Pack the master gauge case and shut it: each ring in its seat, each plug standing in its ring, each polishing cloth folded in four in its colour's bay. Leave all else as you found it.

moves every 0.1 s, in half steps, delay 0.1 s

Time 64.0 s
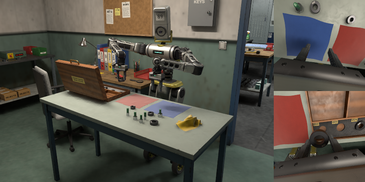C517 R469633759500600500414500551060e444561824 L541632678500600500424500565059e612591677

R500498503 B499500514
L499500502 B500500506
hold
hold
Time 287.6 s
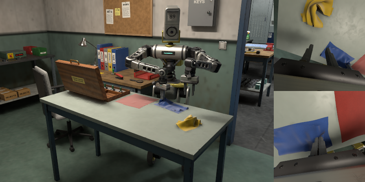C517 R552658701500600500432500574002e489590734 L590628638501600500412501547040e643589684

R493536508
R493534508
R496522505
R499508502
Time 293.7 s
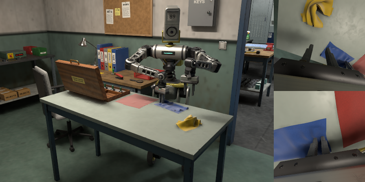C517 R551666703500600500433500574019e489594735 L590628638501600500412501547040e643589684

hold
R500500500500500500508
hold
R500502500
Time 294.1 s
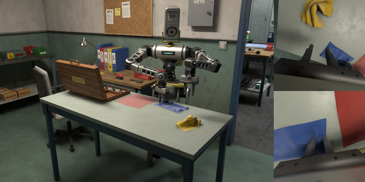C517 R551666703500600500433500574027e489594735 L590628638501600500412501547040e643589684

hold
R500504500500498500508
hold
R500504500
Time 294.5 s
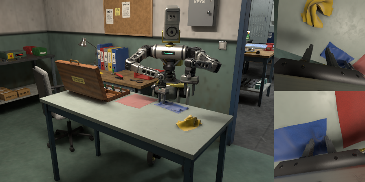C517 R551667703500600500432500574035e489594736 L590628638501600500412501547040e643589684

hold
R500504500500500500508
hold
R500502500
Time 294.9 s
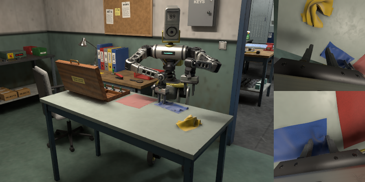C517 R551667703500600500432500574043e489594736 L590628638501600500412501547040e643589684

R500504500
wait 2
R500498500
R499494502
R497488500
R498484499500500500509
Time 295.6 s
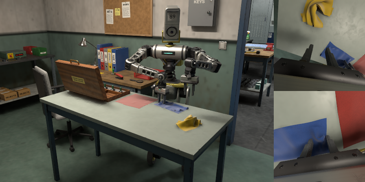C517 R551666703500600500432500574043e489594736 L590628638501600500412501547040e643589684

R501482496
R504484493501502498518
R506494490
R508502488500500500504
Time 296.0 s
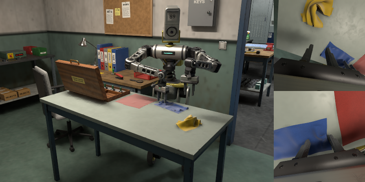C517 R551663701500600500433500574062e489592735 L590628638501600500412501547040e643589684

R508506491
hold
R501502498
hold
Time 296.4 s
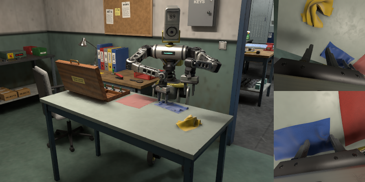C517 R552664700500600500433500574066e491593734 L590628638501600500412501547040e643589684

hold
R504506501
R508510499
R510510498
R508508497499498502500
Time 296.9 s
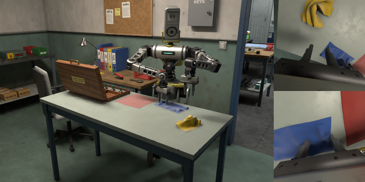C517 R554666700500600500433500574066e492594734 L590628638501600500412501547040e643589684

hold
hold
R500500500
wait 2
R500504500
R500506500
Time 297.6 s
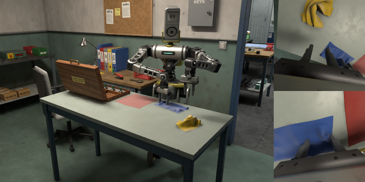C517 R554666700500600500432500573066e493594734 L590628638501600500412501547040e643589684

R500508500
R500508500
R500508500
R500510500500500500493
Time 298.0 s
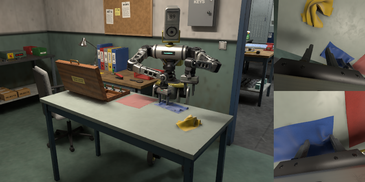C517 R554667700500600500432500573066e493595734 L590628638501600500412501547040e643589684

hold
hold
R500508500
R500508500500500500493
hold
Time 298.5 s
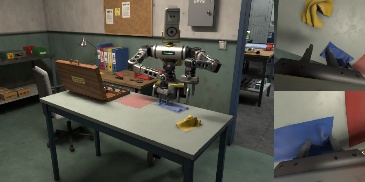C517 R554667700499600500432500573053e494595734 L590628638501600500412501547040e643589684

R499506502500500500493
hold
R500508500500500500493
hold
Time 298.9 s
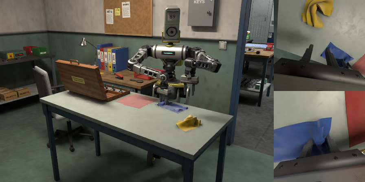C517 R554667700499600500432499574039e494595734 L590628638501600500412501547040e643589684

R499508502500500500493
hold
R499508502500500500493
hold
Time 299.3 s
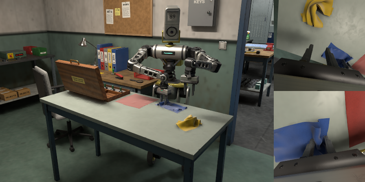C517 R554667700499600500432499574026e493595734 L590628638501600500412501547040e643589684

R500508500500500500493
hold
R502508501501500498493
hold
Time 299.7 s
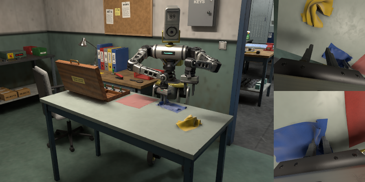C517 R554667700499600500432499574014e493595734 L590628638501600500412501547040e643589684

R500508500500500500494
hold
hold
hold
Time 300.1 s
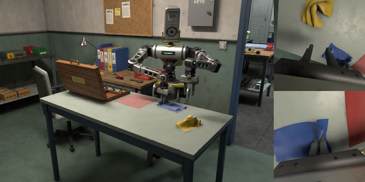C517 R554667700499600500432499574007e494595734 L590628638501600500412501547040e643589684

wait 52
R501496498
R501492498
R504482498498500499495
R505472497
R502468494
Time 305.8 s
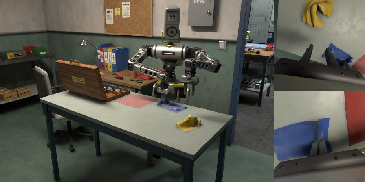C517 R555664699500600500432500574003e493594733 L590628638501600500412501547040e643589684

R502468494
R505470497
R507470498
R505476497
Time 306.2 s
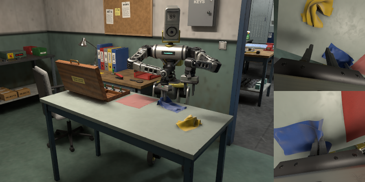C517 R556658698500600500432500574003e493590732 L590628638501600500412501547040e643589684

R504484498
hold
hold
hold
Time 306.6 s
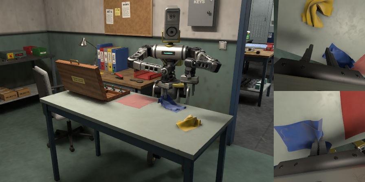C517 R557655698500600500432500574003e494589732 L590628638501600500412501547040e643589684

R501498498
R502484494
R506466490
R510452485
R513444482e511466491
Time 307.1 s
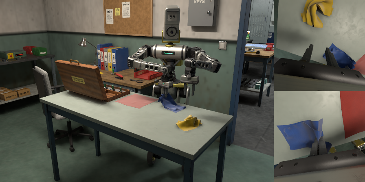C517 R558649696500600500432500574003e495586731 L590628638501600500412501547040e643589684

R514436481e513462490
R514434481e515464492
R511432478e518464492
R510432479e517466493
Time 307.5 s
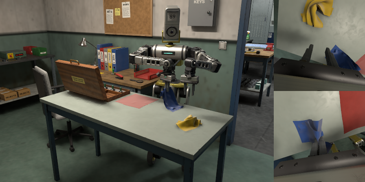C517 R561635692500600500432500574003e499578729 L590628638501600500412501547040e643589684

R506430481e514464496
R502432483e513464498
R495430488e504464501
R488428492e496462505
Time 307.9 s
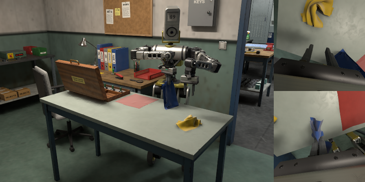C517 R562622688500600500432500574003e501572728 L590628638501600500412501547040e643589684

R483432498
R477436502500500500500
R462442507
R450452512
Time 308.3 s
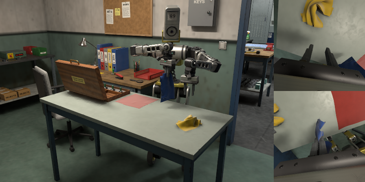C517 R557605688500600500432500573003e498563730 L590628638501600500412501547040e643588684

R440464517500498500500e451468529
R435478523e445468537
R437488525e443486535
R438496523501498498500e446502532
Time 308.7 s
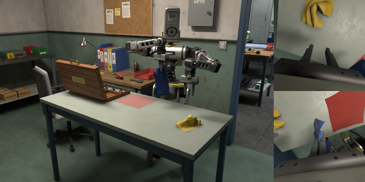C517 R544598692500600499432501573003e487558737 L590628638500600500412501547040e643589684

R435498523
R432498526502498501500
R435498529e451498542
R437502530500498500500e453486549
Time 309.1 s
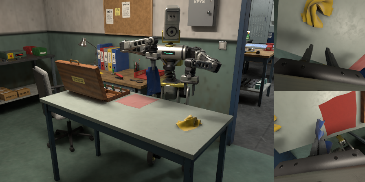C517 R529597698500600500430501572003e475559745 L590628638501600500412501547040e643588684

R433502529500498500500e454490553
R431502528500498500500
R430502526502498501500
R431500525
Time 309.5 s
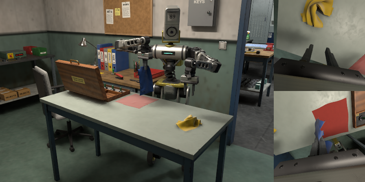C517 R514598704501600499429501571003e465559757 L590628638500600500412501547040e643589684

R434500525500498500500
R432500526500498500500
R433500529500498500500
R434500528
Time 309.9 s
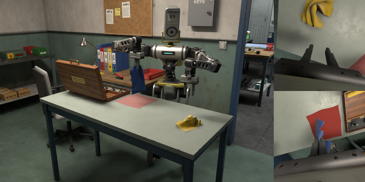C517 R499598710501600500428501570003e458562768 L590628638500600500412501547040e643589684

R432502526502498501500e478506553
R430502526e481504552
R431502528500498500500
R434502528
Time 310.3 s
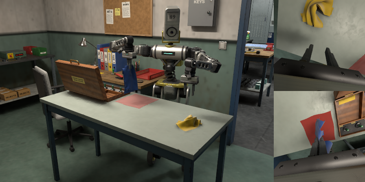C517 R484598716501600500427501569003e453564780 L590628638501600500412501547040e643589684

R437502530500498500500
R437502533
R439504537502498501500
R442506540
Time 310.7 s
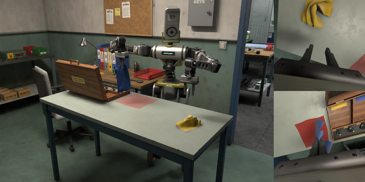C517 R470599723501600500426501568003e451567790 L590628638500600500412501547040e643589684

R443504541499498502500
R442502543
R445502542500498500500
R448502542
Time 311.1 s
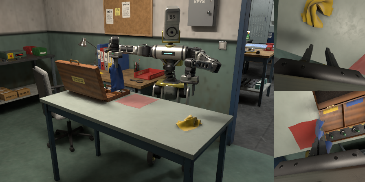C517 R457600732500600499425501567003e450570801 L590628638500600500412501547040e643589684

R448502542e503502542
R445502542
R442502543500498500500
R439506543
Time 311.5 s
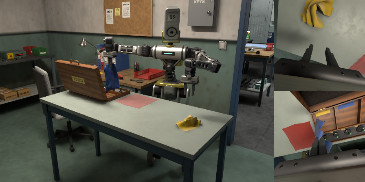C517 R445600741501600499425501566003e451571810 L590628638500600500412501547040e643589684

R439506543502498501500
R442502543
R444502544
R442502545
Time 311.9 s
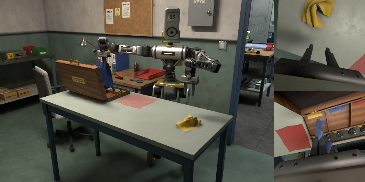C517 R432601751501600500424501565003e452573816 L590628638500600500412501547040e643589684

R445502545500498500500
R446502544
R446502544499498502500
R444502544
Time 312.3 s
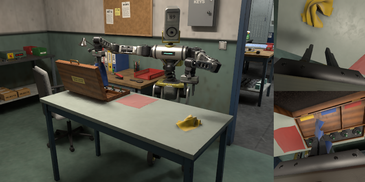C517 R420602761501600500423501564003e452574819 L590628638500600500412501547040e643589684

R444500544502498501500
R445498545
R445500545
R445502545
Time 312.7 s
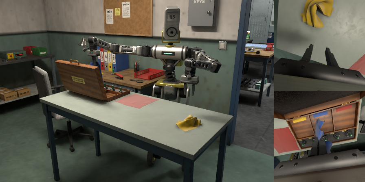C517 R408602771501600500423501563003e452574819 L590628638500600500412501547040e643589684

R449504538499498502500
R454504529
R466502521
R476502516502500501500
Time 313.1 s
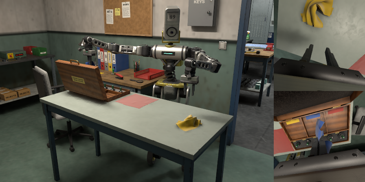C517 R397602778501600499422501563003e452573817 L590628638501600500412501547040e643589684

hold
R496500502
hold
hold
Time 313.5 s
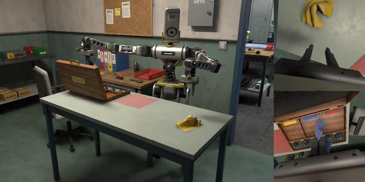C517 R394603780500600500422500562003e452573816 L590628638501600500412501547040e643589684

hold
hold
hold
hold
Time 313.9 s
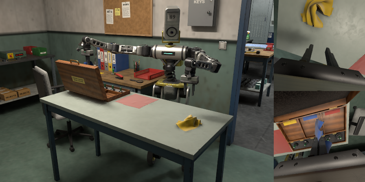C517 R394603780500600500422500563003e452573816 L590628638501600500412501547040e643589684

hold
hold
hold
hold
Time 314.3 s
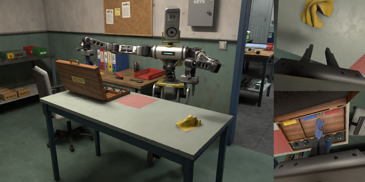C517 R394603780500600500422500563003e452573816 L590628638501600500412501547040e643589684

hold
R492502509503498503500
R483502517506496508500
R475504520508494512500
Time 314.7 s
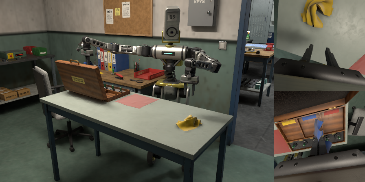C517 R393603782498600502421497561003e452573816 L590628638501600500412501547040e643589684

R469506524511494515500e502496507
R467508527511494515500
R468510528511492518500
R467512527511492518500
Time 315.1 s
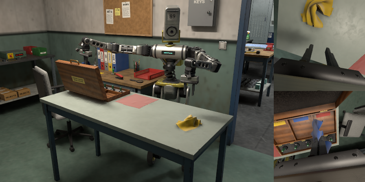C517 R386605787486599510419483556003e452573818 L590628638501600500412501547040e643588684

R468512525513494516500
R473518522510496513500
R481526516506496511500
R489534509
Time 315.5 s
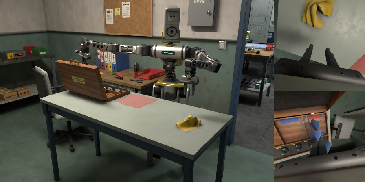C517 R380609792475596516420471552003e453574820 L590628638501600500412501547040e643588684

R500538503
R511536494
R517532486498500496500
R524522481497500495500
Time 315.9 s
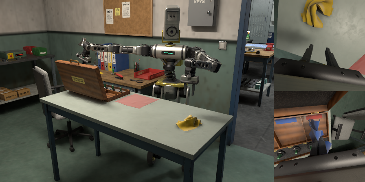C517 R381617791476596516419471552003e453575823 L590628638501600500412501547040e643588684

R531512476495500493500
R534508476495502493500
R534506476495502493500
R532506475495500493500
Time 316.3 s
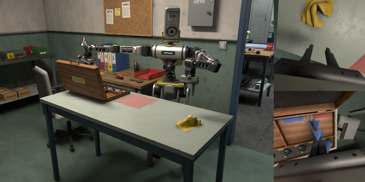C517 R388619786480597513419476553003e454575825 L590628638501600500412501547040e643588684

R532508472495500493500
R531510474497502492500
R531510476497502492500
R530514478495502493500
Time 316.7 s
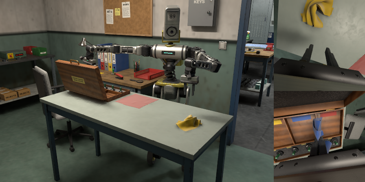C517 R394621781485598510418482554003e454575825 L590628638501600500412501547040e643588684

R528518479495502496500
R527522478497502495500
R525524477497502495500
R524524478497502495500
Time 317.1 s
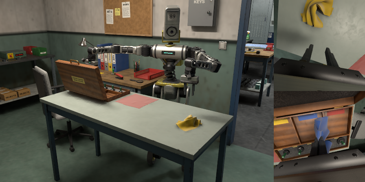C517 R401626775489599507418487556003e454575826 L590628638501600500412501547040e643588684

R525522480497502495500
R524524481495502496500
R524526481495502496500
R524526481
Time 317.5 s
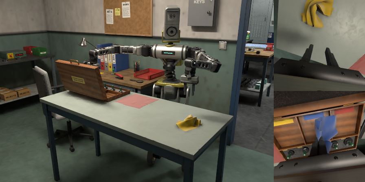C517 R407631771493600505419491558003e455576826 L590628638501600500412501547040e643588684

R524526481498502496500
R524526481
R524526481497502497500
R523526483497504497500
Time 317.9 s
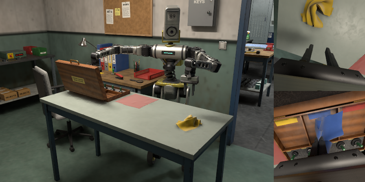C517 R412637767495600504420494559003e454576825 L590628638501600500412501547040e643588684

R523528483
R524530481497502497500
R524530481497502495500
R521524481497502495500
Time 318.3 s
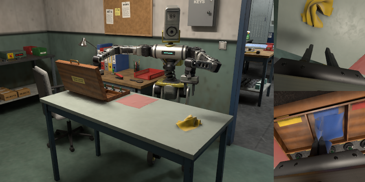C517 R417643764497600502421496561003e454576824 L590628638501600500412501547040e643588684

R517520483495502496500
R515516489
R509510492497502497500
R504506495
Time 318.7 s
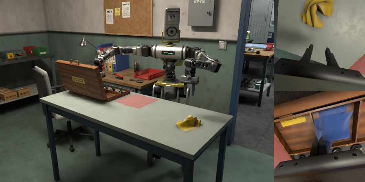C517 R421647760500600500422500562003e453577823 L590628638501600500412501547040e643588684

R501502498
hold
hold
hold
R497502503500500497500
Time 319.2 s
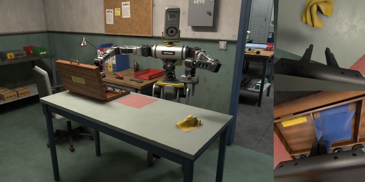C517 R421647760500600499422501562003e453577823 L590628638501600500412501547040e643588684

R492504506498500496500
R487506510495498493500
R482506511494500492500
R480508511494500492500
